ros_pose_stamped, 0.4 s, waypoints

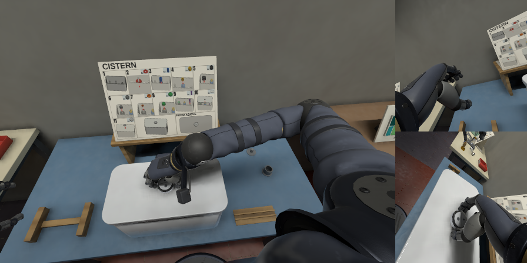R 378 -47 248, 3 -4 -100, 53 85 -2, 56, tips 16 9 124, 23 80 125, 6 80 125, -10 42 57, -22 41 52. L 458 311 332, 55 -31 -78, -82 0 -57, 65, tips 15 -7 124, 21 -86 125, 4 -86 125, -12 -87 122, -28 -90 109. Base. Head -26 49. Camera 119 -35 778, 59 -28 -76, -44 -90 0
right_pose: {position: {x: 0.3783, y: -0.0474, z: 0.2483}, orientation: {x: 0.274, y: 0.962, z: -0.015, w: 0.019}}
right_gripper: {position: 0.0565}
right_thumb: {thumb_x: 0.0160, thumb_y: 0.0085, thumb_z: 0.1242}
right_index: {index_x: 0.0233, index_y: 0.0800, index_z: 0.1251}
right_middle: {middle_x: 0.0055, middle_y: 0.0800, middle_z: 0.1252}
right_ring: {ring_x: -0.0104, ring_y: 0.0425, ring_z: 0.0566}
right_little: {little_x: -0.0219, little_y: 0.0411, little_z: 0.0517}
left_pose: {position: {x: 0.4582, y: 0.3109, z: 0.3316}, orientation: {x: -0.634, y: 0.699, z: -0.316, w: 0.105}}
left_gripper: {position: 0.0646}
left_thumb: {thumb_x: 0.0154, thumb_y: -0.0068, thumb_z: 0.1244}
left_index: {index_x: 0.0212, index_y: -0.0863, index_z: 0.1255}
left_middle: {middle_x: 0.0044, middle_y: -0.0865, middle_z: 0.1253}
left_ring: {ring_x: -0.0125, ring_y: -0.0871, ring_z: 0.1217}
left_little: {little_x: -0.0276, little_y: -0.0898, little_z: 0.1089}
base: {forward: 0.0000, left: 0.0000, turn_left: 0.000}
head: {pan: -0.452, tilt: 0.861}

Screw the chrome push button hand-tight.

right_pose: {position: {x: 0.3784, y: -0.0485, z: 0.2491}, orientation: {x: -0.073, y: 0.997, z: -0.003, w: 0.035}}
right_gripper: {position: 0.0644}
right_thumb: {thumb_x: 0.0153, thumb_y: 0.0074, thumb_z: 0.1242}
right_index: {index_x: 0.0243, index_y: 0.0904, index_z: 0.1252}
right_middle: {middle_x: 0.0066, middle_y: 0.0860, middle_z: 0.1252}
right_ring: {ring_x: -0.0104, ring_y: 0.0405, ring_z: 0.0636}
right_little: {little_x: -0.0217, little_y: 0.0397, little_z: 0.0572}
left_pose: {position: {x: 0.4586, y: 0.3112, z: 0.3314}, orientation: {x: -0.634, y: 0.699, z: -0.316, w: 0.105}}
left_gripper: {position: 0.0644}
left_thumb: {thumb_x: 0.0155, thumb_y: -0.0069, thumb_z: 0.1244}
left_index: {index_x: 0.0212, index_y: -0.0865, index_z: 0.1255}
left_middle: {middle_x: 0.0044, middle_y: -0.0866, middle_z: 0.1253}
left_ring: {ring_x: -0.0125, ring_y: -0.0872, ring_z: 0.1217}
left_little: {little_x: -0.0277, little_y: -0.0905, little_z: 0.1089}
head: {pan: -0.449, tilt: 0.861}
